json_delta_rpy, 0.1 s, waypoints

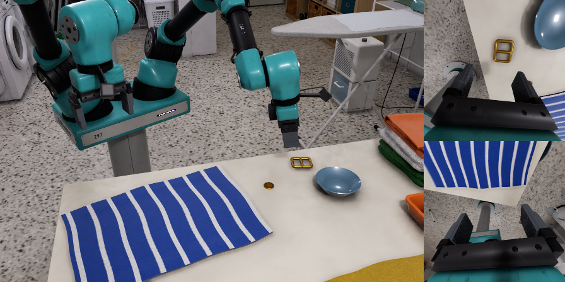R 649 -280 1126, 0 0 -100, 0 -100 0, 94. L 769 171 964, 12 15 -98, 73 -68 -2, 76. Camera 1377 -511 1513, -69 48 -54, 58 81 -2

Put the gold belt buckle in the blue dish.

{"right": {"position": {"x": 0.0, "y": -0.1, "z": 0.0}}, "left": {"position": {"x": 20.7, "y": -6.2, "z": -20.9}, "rotation": {"roll": 0.8, "pitch": -1.8, "yaw": 5.0}}}
